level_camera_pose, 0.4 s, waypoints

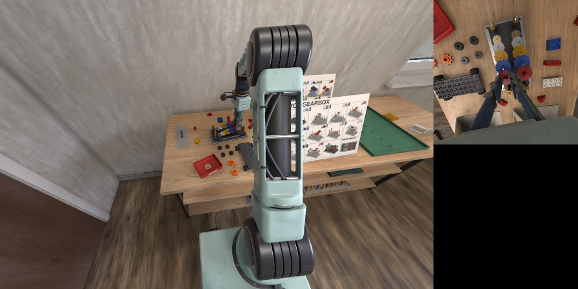R 111 514 609, 0 100 0, -28 0 96, 22. Base. Head -8 48. Camera 604, 0 74 67, 100 0 0
R528628402500600500472500596022 B500500500 E500500

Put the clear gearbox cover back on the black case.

R525621402500600500467500594022 E501499
